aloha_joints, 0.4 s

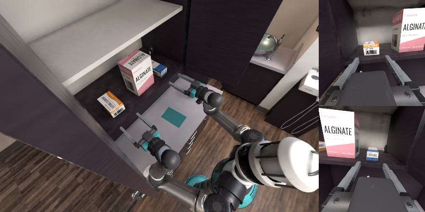R joints 70 23 -17 129 14 -102 28, 485 -166 714, 100 -1 0, -1 -100 0, 68. L joints 68 13 -8 128 14 -102 17, 484 161 720, 100 -8 0, -8 -100 2, 80. Torso joints 541. Camera 171 285 1254, 41 -41 -82, -77 -64 -7
[1.179, 0.233, -0.138, 2.238, 0.239, -1.788, 0.294, 1.00, 1.218, 0.393, -0.303, 2.250, 0.242, -1.785, 0.485, 0.85, 0.541]

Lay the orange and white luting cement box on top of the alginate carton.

[1.151, 0.240, -0.140, 2.256, 0.238, -1.777, 0.300, 1.00, 1.190, 0.401, -0.306, 2.268, 0.236, -1.773, 0.493, 0.85, 0.561]
